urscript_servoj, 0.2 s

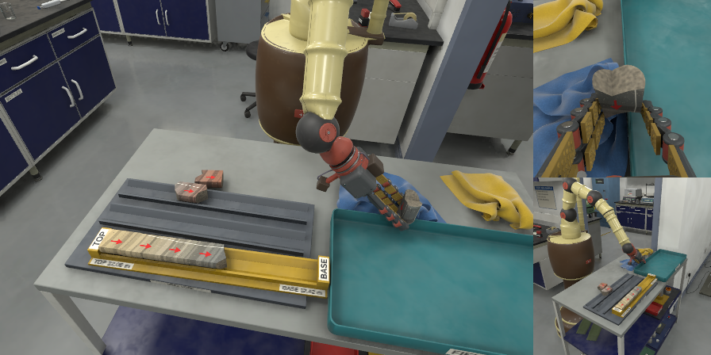R joints -3 17 83 46 66 53 -137, 580 236 44, 2 74 -68, 100 -2 0, 46. Torso joints 270. Base. Camera 1110 5 583, -74 -9 -67, -15 99 3
servoj([-0.0574, 0.2930, 1.4569, 0.8030, 1.1569, 0.9311, -2.3890])
rq_move(165)
set_torso([0.270])
set_base([0.000, 0.000, 0.0000])

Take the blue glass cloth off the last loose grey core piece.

servoj([-0.0572, 0.2630, 1.4550, 0.8220, 1.1485, 0.9370, -2.3748])
rq_move(183)
set_base([0.000, 0.000, 0.0003])
